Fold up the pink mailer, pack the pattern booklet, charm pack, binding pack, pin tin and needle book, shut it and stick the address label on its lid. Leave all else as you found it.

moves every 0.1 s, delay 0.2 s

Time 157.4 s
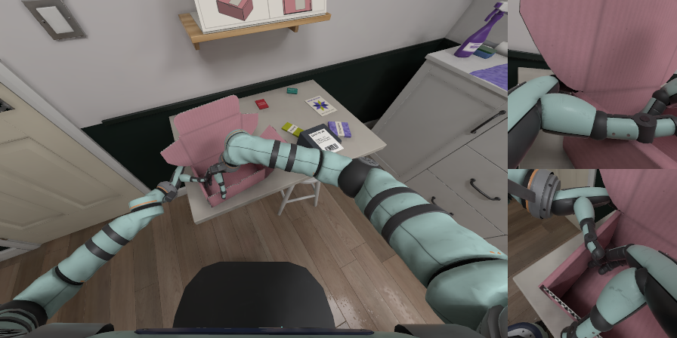C557 R467626312489584448436534569080t509494603i524584605m503589605e560583296 L455628330582544537530523407069t569515582i526432606m501436602e388604230 E500547

R503497499505506500500t503497501 L499502504492497492500
R503497499506505500500t504495501i497502500 L499501505490497491500
R503497499506504500500i499501500 L498500506488497490500t490499506i499506499
R503497499506504499500t502498500 L498498505487497490500t494497505i499507499
R504496499506506500500 L498497504488498489500t496500502i500502499e489485516
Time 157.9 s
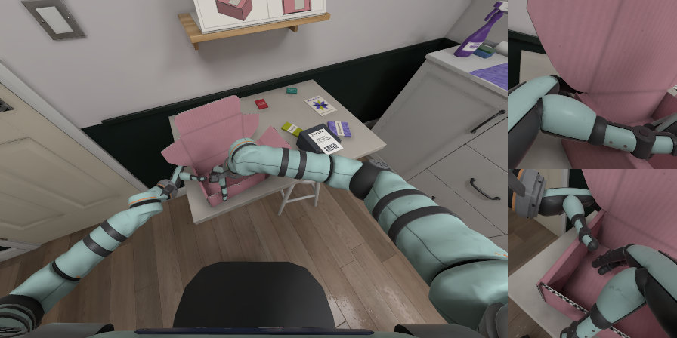C557 R470625312480589460448525581080t510491603i518589604m503589605e565584295 L455628331585540534535505406073t558521587i526436606m501436602e386602233 E500547

R505495498508508503500 L498496503490500487500t498501501e488482516
R506494498510509505500 L497497503492501487500
R506494498511509505500i500504498 L497497503492501487500
R505491497509508504500i500505498 L493498499493501489500i500500501
R503483498505504502500i500506498e502497502 L482499491497501494500
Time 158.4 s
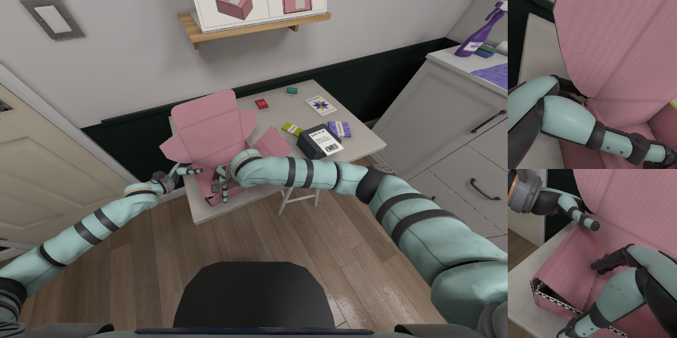C557 R472623312473593477458511590080t512489603i518585605m503589605e569587293 L453626333592526528534477409071t551521591i526440605m501436602e380594239 E500547

R502476498i500504498e500487508 L474499484
R502474497i500502499 L471499482500500500500
R502473497 L472498482
R503473497 L473499483
R502478497 L477499486
